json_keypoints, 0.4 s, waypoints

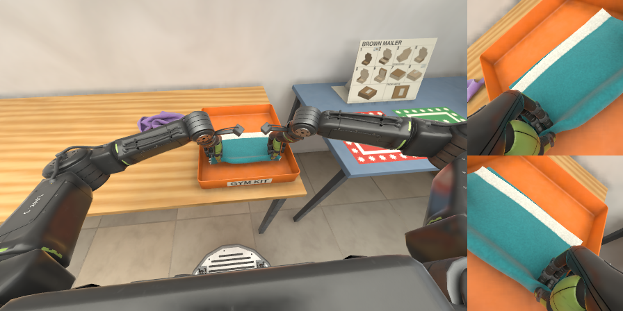R 461 -195 40, -24 6 -97, 97 7 -24, 3, tips 18 41 123, 21 59 125, 4 59 125, -13 54 122, -28 56 109. L 466 19 40, -24 -5 -97, -97 10 23, 5, tips 18 -41 123, 21 -61 125, 4 -61 125, -12 -56 121, -28 -57 109. Base. Head -5 52. Camera 98 -8 526, 61 -5 -79, -9 -100 0
{"right": {"points": [489.9, -202.3, 156.0, 449.7, -195.3, 42.6, 471.9, -193.8, 37.2], "thumb": [18.0, 41.1, 123.0], "index": [20.5, 59.1, 124.9], "middle": [4.3, 58.8, 125.1], "ring": [-12.9, 54.2, 121.7], "little": [-27.6, 55.8, 108.9]}, "left": {"points": [494.2, 24.5, 156.1, 453.4, 20.2, 42.6, 477.8, 17.7, 36.8], "thumb": [18.3, -40.8, 122.8], "index": [21.5, -60.7, 125.1], "middle": [3.8, -61.1, 124.8], "ring": [-12.4, -55.8, 121.4], "little": [-27.9, -57.2, 109.1]}, "base": [0.0, 0.0, 0.000], "head": [-0.089, 0.906]}

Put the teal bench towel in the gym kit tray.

{"right": {"points": [495.9, -201.3, 143.7, 427.4, -194.8, 44.9, 444.7, -193.5, 35.0], "thumb": [17.1, 56.3, 116.3], "index": [20.8, 47.5, 121.2], "middle": [4.6, 53.6, 123.0], "ring": [-12.9, 53.2, 121.7], "little": [-27.6, 54.8, 108.9]}, "left": {"points": [500.6, 23.1, 143.1, 432.6, 19.6, 43.7, 449.9, 17.7, 34.0], "thumb": [17.0, -53.9, 117.3], "index": [20.5, -50.8, 122.2], "middle": [4.3, -56.9, 123.0], "ring": [-12.5, -56.6, 121.1], "little": [-27.9, -57.1, 109.1]}}
